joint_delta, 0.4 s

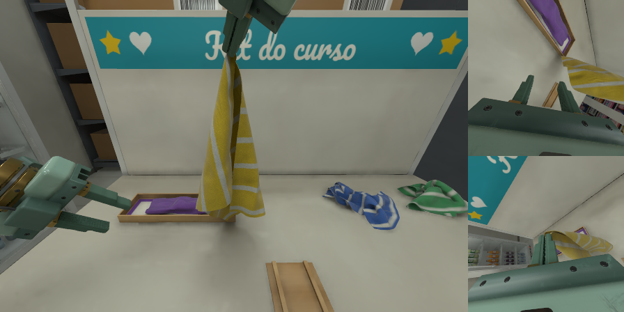R joints 151 15 -73 83 -132 106 -118, 561 4 1282, 80 26 -54, -9 -84 -54, 2. L joints 142 80 -98 131 -91 75 -119, 473 228 999, 40 -52 -76, 31 -70 64, 48. Torso joints 156. Base. Head 0 24. Camera 247 0 1221, 91 0 -41, 0 -100 0

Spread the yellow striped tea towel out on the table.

R527483479486489529521498 L467505507497544425650497 B500500500 E500501
